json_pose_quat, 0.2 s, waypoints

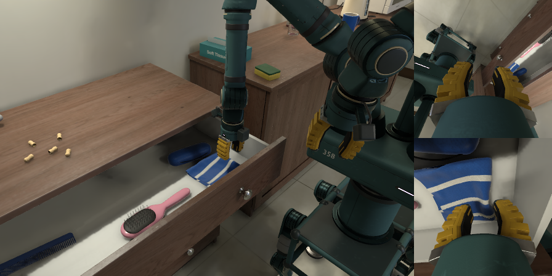R 302 -381 737, 1 0 -100, -100 0 -1, 39. L 419 -40 1007, 0 -15 -99, 48 -87 13, 37. Camera 917 136 1365, -57 -58 -59, -72 70 1
{"right": {"position": [0.302, -0.381, 0.737], "rotation": [0.002, -0.706, 0.708, -0.002], "gripper": 0.039}, "left": {"position": [0.419, -0.040, 1.007], "rotation": [0.071, 0.966, 0.248, -0.019], "gripper": 0.037}}

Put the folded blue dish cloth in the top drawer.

{"right": {"position": [0.320, -0.381, 0.772], "rotation": [0.001, -0.706, 0.708, 0.000], "gripper": 0.037}, "left": {"gripper": 0.035}}
